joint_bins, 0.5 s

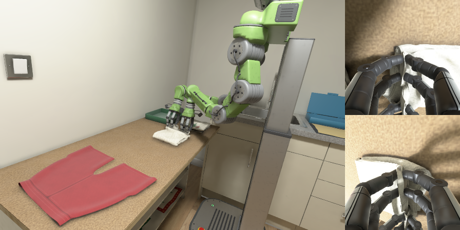R joints -15 0 32 71 165 118 -107, 494 19 53, 0 43 -90, -6 -90 -43, 0, tips 18 -10 145, 18 6 143, -18 8 144, -18 -8 144. L joints -35 -17 44 80 116 145 62, 378 21 48, 0 13 -99, 6 99 13, 0, tips 18 10 146, 18 -6 143, -18 -8 144, -18 7 144. Torso joints 750. Base. Camera -35 1065 466, 43 -86 -28, -88 -47 10

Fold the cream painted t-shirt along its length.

129 136 108 143 127 132 126 0 128 128 128 128 128 128 128 128 128 128 128 128 124 133 124 123 128 126 133 0 128 128 128 128 128 128 128 128 128 128 128 128 128 128 128 128
